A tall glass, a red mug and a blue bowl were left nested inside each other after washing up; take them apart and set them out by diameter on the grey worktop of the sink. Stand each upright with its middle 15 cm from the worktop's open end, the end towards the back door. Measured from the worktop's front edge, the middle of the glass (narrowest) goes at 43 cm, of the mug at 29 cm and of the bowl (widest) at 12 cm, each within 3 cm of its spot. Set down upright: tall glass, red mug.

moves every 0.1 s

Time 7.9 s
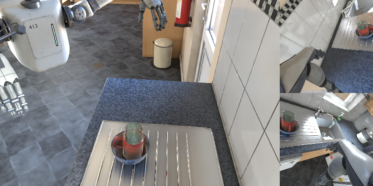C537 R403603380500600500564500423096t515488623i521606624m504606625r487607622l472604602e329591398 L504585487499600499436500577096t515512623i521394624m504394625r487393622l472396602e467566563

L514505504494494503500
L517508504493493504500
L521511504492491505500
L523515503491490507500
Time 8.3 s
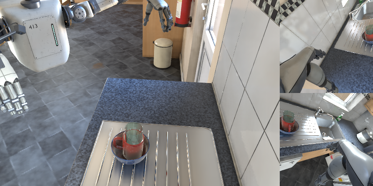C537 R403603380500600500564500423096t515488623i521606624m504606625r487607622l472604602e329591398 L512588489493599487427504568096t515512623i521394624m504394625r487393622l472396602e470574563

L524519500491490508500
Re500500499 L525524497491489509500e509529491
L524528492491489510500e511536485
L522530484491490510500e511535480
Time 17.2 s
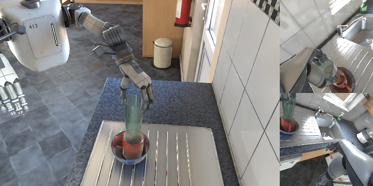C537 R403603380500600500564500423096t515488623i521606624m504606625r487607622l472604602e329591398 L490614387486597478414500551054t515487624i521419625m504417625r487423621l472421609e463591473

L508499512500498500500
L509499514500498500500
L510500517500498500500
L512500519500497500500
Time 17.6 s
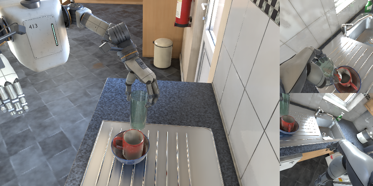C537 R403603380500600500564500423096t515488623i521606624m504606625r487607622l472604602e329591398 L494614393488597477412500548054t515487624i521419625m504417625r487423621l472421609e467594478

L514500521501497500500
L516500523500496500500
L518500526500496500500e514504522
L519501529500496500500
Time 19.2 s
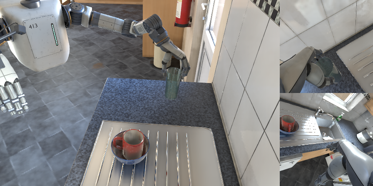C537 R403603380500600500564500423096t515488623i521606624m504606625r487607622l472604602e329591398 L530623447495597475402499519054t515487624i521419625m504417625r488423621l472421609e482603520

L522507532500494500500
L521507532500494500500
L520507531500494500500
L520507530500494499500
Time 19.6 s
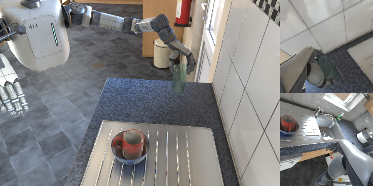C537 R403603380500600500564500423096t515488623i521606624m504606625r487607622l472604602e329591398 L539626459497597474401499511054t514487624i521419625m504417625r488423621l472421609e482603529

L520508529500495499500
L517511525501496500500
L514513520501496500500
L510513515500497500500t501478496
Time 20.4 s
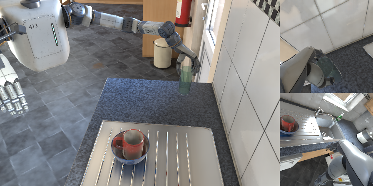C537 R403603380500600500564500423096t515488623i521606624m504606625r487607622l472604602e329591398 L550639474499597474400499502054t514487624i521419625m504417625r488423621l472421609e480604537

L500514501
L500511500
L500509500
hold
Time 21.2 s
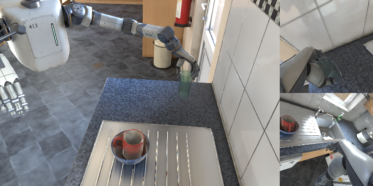C537 R403603380500600500564500423096t515488623i521606624m504606625r487607622l472604602e329591398 L550644474499597474400500502054t515487624i521419625m504417625r488423621l472421609e479606537

L500500500
L500502500501500500500
L500505499
L500506499502500500500
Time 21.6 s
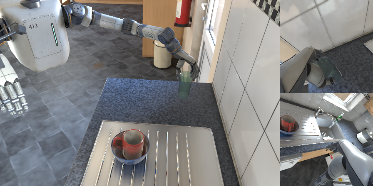C537 R403603380500600500564500423096t515488623i521606624m504606625r487607622l472604602e329591398 L550646474499597475400499502054t516487624i521419625m504417625r488423621l472421609e479607537

L499506500
L499504500502500500500
L499504500
L500503500
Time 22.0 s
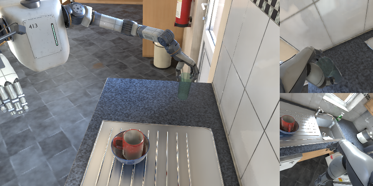C537 R403603380500600500564500423096t515488623i521606624m504606625r487607622l472604602e329591398 L549648474499598478400500502054t516487624i521419625m504417625r488423621l472421609e479608536

L500502501501500500500
hold
L500502500
hold
L500503500t499483498i499508500m501507499
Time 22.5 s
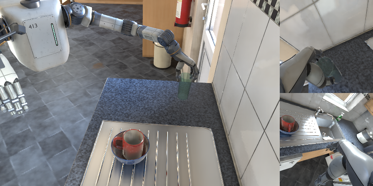C537 R403603380500600500564500423096t515488623i521606624m504606625r487607622l472604602e329591398 L549648474499598479400500502054t516487624i521419625m504417625r488423621l472421609e479608536

Lt500494500i500503500m500502500r500501500
Lt500501500i500499500m500499500r500499500l500499500
Lt500503500i500497500m500497500r500496500l500496500
Lt500504500i500495500m500495500r500494500l500495500
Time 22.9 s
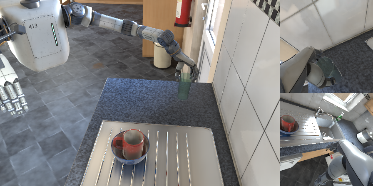C537 R403603380500600500564500423096t515488623i521606624m504606625r487607622l472604602e329591398 L549648474499598479400500502058t517490624i521417625m504416625r488422621l472420609e479608536

Lt499517499i500484500m500484500r500481501l500483497
Lt499524498i500478499m500480500r500477500l500478493
Lt499521497
Lt499508499r500491499
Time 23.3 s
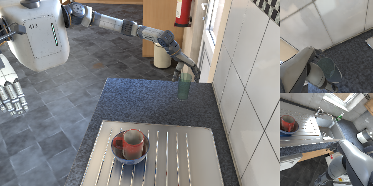C537 R403603380500600500564500423096t515488623i521606624m504606625r487607622l472604602e329591398 L549649474499598479400499502096t515513623i521395624m504396626r488399622l472398604e479608536

Li500499500m500498500r500495500
Lt500497501
Lr500498500
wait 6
L500496500
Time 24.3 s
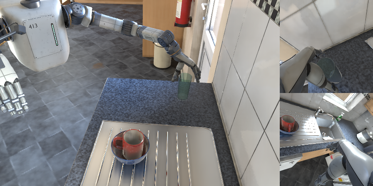C537 R403603380500600500564500423096t515488623i521606624m504606625r487607622l472604602e329591398 L549649474499598479400499502096t515512623i521394624m504394625r488393622l472397603e479608536

L500491501
L500486500
L499484499
L499481499
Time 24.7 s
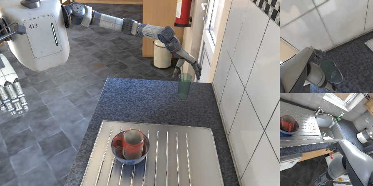C537 R403603380500600500564500423096t515488623i521606624m504606625r487607622l472604602e329591398 L549643474499598479400500502096t515512623i521394624m504394625r488393622l472397603e480606536

L500479500
L500475500e503489500
L499474500
L497476497500501500500
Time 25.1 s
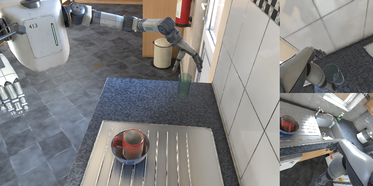C537 R403603380500600500564500423096t515488623i521606624m504606625r487607622l472604602e329591398 L549633474499598479400500502096t515512623i521394624m504394625r488393622l472397603e481602535

L494479491500503500500
L489485482500505500500
L484492475499506500500
L479497468499508500500
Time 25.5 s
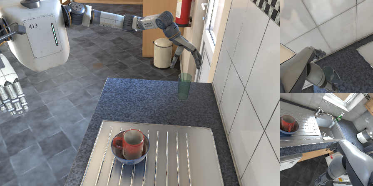C537 R403603380500600500564500423096t515488623i521606624m504606625r487607622l472604602e329591398 L545626469498598478400500507096t515512623i521394624m504394625r488393622l472397603e482601532

L476501464500509500500
L476501463500509501500
L476501463499510501500
L475501464499510500500
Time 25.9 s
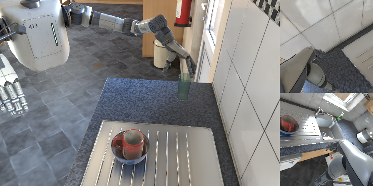C537 R403603380500600500564500423096t515488623i521606624m504606625r487607622l472604602e329591398 L535626453495597478402499520096t515512623i521394624m504394625r488393622l472397603e482604524

L474501465499509500500
L475501464499509500500
L477502464500510500500
L477502464500510501500e498498477
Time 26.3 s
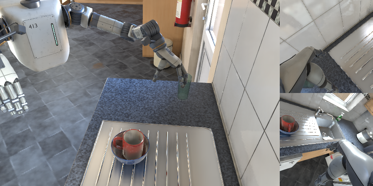C537 R403603380500600500564500423096t515488623i521606624m504606625r487607622l472604602e329591398 L522627435491597479407500536096t515512623i521394624m504394625r488393622l472397603e481605514

L476502464499509501500
L476501464499509500500
L476502463499510500500
L476502462499510500500
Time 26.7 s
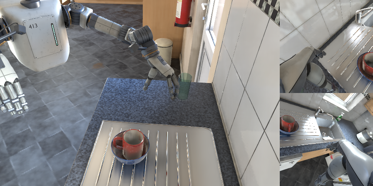C537 R403603380500600500564500423096t515488623i521606624m504606625r487607622l472604602e329591398 L511628419487597480413499550096t515512623i521394624m504394625r488393622l472397603e479605503

L476502463499509500500
L476501465499509500500
L475502465499510500500
L476502466500509500500
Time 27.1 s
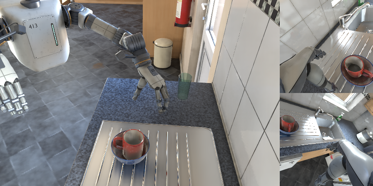C537 R403603380500600500564500423096t515488623i521606624m504606625r487607622l472604602e329591398 L500628403484597481421499562096t515512623i521394624m504394625r488393622l472397603e474604491

L478502466500508500500
L480502469499508500500
L481504472499507500500
L486508478499505500500
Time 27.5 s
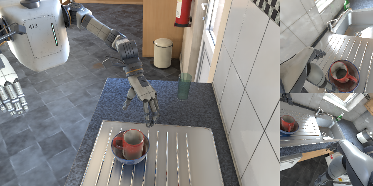C537 R403603380500600500564500423096t515488623i521606624m504606625r487607622l472604602e329591398 L491630390482597483430499571096t515512623i521394624m504394625r488393622l472397603e467601480

L490511484499504500500
L494513490
L496515494500501500500
L498516496500501500500
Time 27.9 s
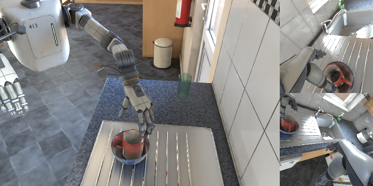C537 R403603380500600500564500423096t515488623i521606624m504606625r487607622l472604602e329591398 L488634385481597483432499574096t515512623i521394624m504394625r488393622l472397603e463601476

L500516499
L500513501
L500510501
hold
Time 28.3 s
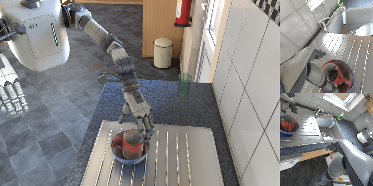C537 R403603380500600500564500423096t515488623i521606624m504606625r487607622l472604602e329591398 L487641384481597483433500574096t515512623i521394624m504394625r488393622l472397603e462604476

L500502500
hold
hold
L500504500
L500509500
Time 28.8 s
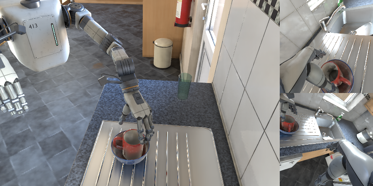C537 R403603380500600500564500423096t515488623i521606624m504606625r487607622l472604602e329591398 L487642384481597483433500574096t515512623i521394624m504394625r488393622l472397603e462604476

L500514500
L500517500
L501518500
L501518501
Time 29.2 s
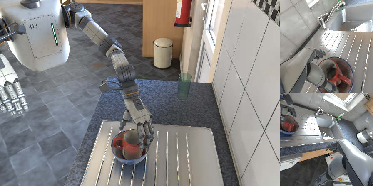C537 R403603380500600500564500423096t515488623i521606624m504606625r487607622l472604602e329591398 L488649384480597483433499574096t515512623i521394624m504394625r488393622l472397603e461607476

L500514500
L500510500
L500505500
L501502500
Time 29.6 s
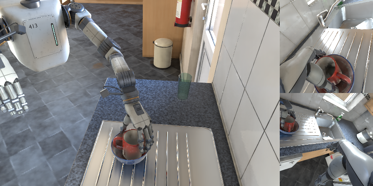C537 R403603380500600500564500423096t515488623i521606624m504606625r487607622l472604602e329591398 L488654384481597483433499574096t515512623i521394624m504394625r488393622l472397603e460609476

hold
hold
Lt500490501i500505501m500505499r500505500l500504502
Lm500505499
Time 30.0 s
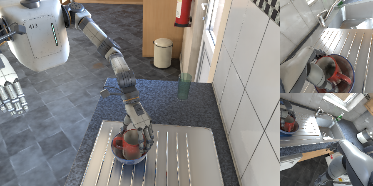C537 R403603380500600500564500423096t515488623i521606624m504606625r487607622l472604602e329591398 L488654384481597483433500574094t515506624i521398625m504397625r488396622l473401605e460608476

Lt500492501i500507501m500505500r500505500l500505502
Lt500494500i500506500m500506500r500505500l500505502
Lt500494500i500505500m500506501r500505500l499505502
Lt500495500i500504500m500506500r500505500l499506502
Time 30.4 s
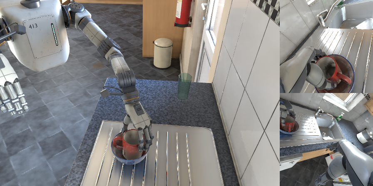C537 R403603380500600500564500423096t515488623i521606624m504606625r487607622l472604602e329591398 L488654384481597483433500574078t515498624i521405625m504404625r488403622l473411609e460608476

Lt500494500i500505500m500505500r500505500l499505501
Lt500498500m500505500r500505500l500502500
Lt500499500i500504500m500505500r500505500l499499499
Li500499500m500505500r500505500l499497498
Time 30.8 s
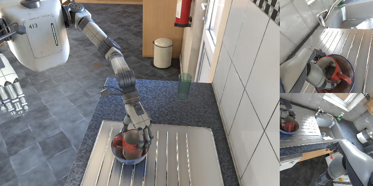C537 R403603380500600500564500423096t515488623i521606624m504606625r487607622l472604602e329591398 L488654384481597483433500574072t516497624i521410625m504409625r488409622l473418611e460608476

Lt500494500i500502500m500501500r500506500l499495498
Lt500480500i500509501m500503500
Lt501469497i500515500m500507500
L500500500t502466495i500517499m500509499
Lt502466495i499518499m500510499r500501500
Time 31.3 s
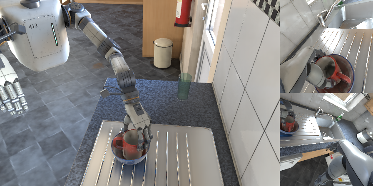C537 R403603380500600500564500423096t515488623i521606624m504606625r487607622l472604602e329591398 L488654384481597483433499574069t515494624i521410626m504409625r488414622l473417611e460608476

Lm500511499r500502500l499497498
Lr500505500
Lm501511499
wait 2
L500496500
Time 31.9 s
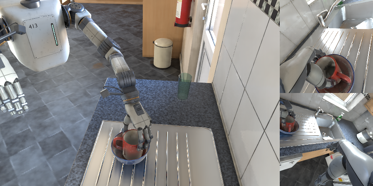C537 R403603380500600500564500423096t515488623i521606624m504606625r487607622l472604602e329591398 L488654385481597483433499574068t516494625i521411625m504410625r487415622l473417611e460608476

L500492500
L500486499
L499481499
L499477499e505490501
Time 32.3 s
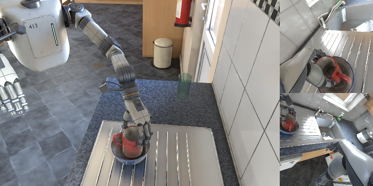C537 R403603380500600500564500423096t515488623i521606624m504606625r487607622l472604602e329591398 L488648384481597483433499574068t516494625i521411625m504410625r487415622l473417611e461607476

L500476500e506489501
L500477501e505490501
L500479501
L499480500
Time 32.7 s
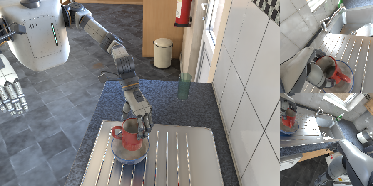C537 R403603380500600500564500423096t515488623i521606624m504606625r487607622l472604602e329591398 L488639384481597483433500574068t516494625i521411625m504410625r487415622l473417611e463603476

L499481500
L499485499
L500490500
L500494500
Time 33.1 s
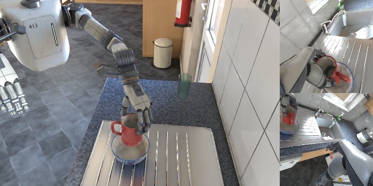C537 R403603380500600500564500423096t515488623i521606624m504606625r487607622l472604602e329591398 L488633384481597483433500574068t516494625i521411625m504410625r487415622l473417611e464600475

hold
Lt500467495
hold
hold
L501499504500499500500
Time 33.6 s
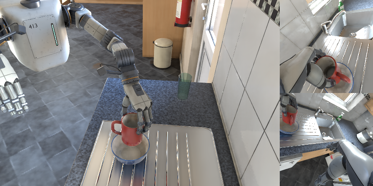C537 R403603380500600500564500423096t515488623i521606624m504606625r487607622l472604602e329591398 L488633384481597483433500574068t515494625i521411625m504410625r487415622l473416611e464600475

L503499509500498500500
L504499513500498500500
L505498514500497500500
L505499517500496500500
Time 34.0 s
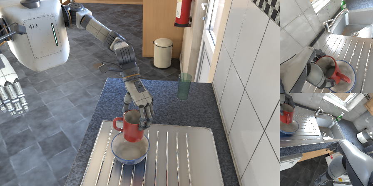C537 R403603380500600500564500423096t515488623i521606624m504606625r487607622l472604602e329591398 L489633389481597482430500572068t515494625i521411625m504410625r487415622l473416611e467603480

L505499521500495500500
L506499525500495500500
L508499526500494500500
L509500528500493501500
